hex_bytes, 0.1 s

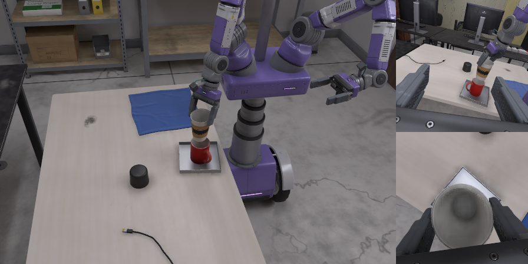R 50 860 1072, -20 94 -28, -82 -1 58, 79. L 477 715 1060, -94 10 -33, -33 -1 94, 94. Camera 1084, 3 66 75, 100 -5 0

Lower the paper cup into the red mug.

7D37F58918008008012B98008008027FF800800000
